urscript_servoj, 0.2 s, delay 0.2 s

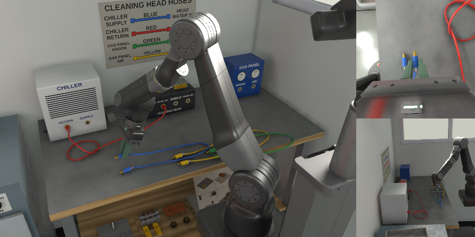R joints -33 36 92 27 44 -78, 462 277 57, -1 37 -93, 100 3 0, 14. Torso joints 451. Base. Camera -444 474 802, 76 -35 -54, -42 -91 0
servoj([-0.5764, 0.6214, 1.6122, 0.4772, 0.7636, -1.3537])
rq_move(222)
set_torso([0.451])
set_base([0.000, 0.000, 0.0000])

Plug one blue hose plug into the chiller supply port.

servoj([-0.5717, 0.5759, 1.5553, 0.3814, 0.7588, -0.9896])
rq_move(254)
set_base([0.000, 0.000, -0.0001])
